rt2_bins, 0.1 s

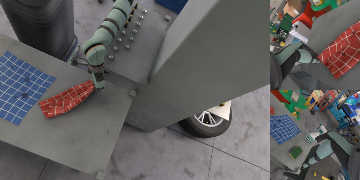R 404 23 1200, 0 0 -100, 100 0 0, 81, tips 13 -10 103, 18 89 104, 3 90 105. L 460 585 965, -9 -9 -99, -64 -75 13, 0, tips 11 -34 106, 16 -45 106, 3 -42 106. Camera 775 655 1765, -43 11 -90, -33 90 27

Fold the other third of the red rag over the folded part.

0 128 128 128 128 128 128 0 128 128 128 128 128 128 128 128 128 126 125 129 120 135 128 253 128 128 128 128 128 128 128 128 128
